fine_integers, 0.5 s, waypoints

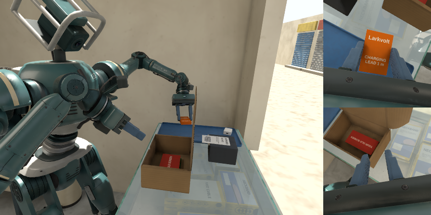R 403 -54 230, 37 65 -67, 87 -50 0, 30. L 351 412 117, 34 -46 -82, -80 -59 0, 49. Base. Camera 710 -472 466, -46 83 -30, 87 49 3
40290,-5392,22966,-22011,-12774,-9881,2959,35069,41229,11682,24715,-12486,7730,4875,0,0,0

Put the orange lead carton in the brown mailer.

40304,-5379,22955,-22012,-12775,-9880,2959,35669,29675,12419,23620,-13802,7516,3828,-15,-2,0
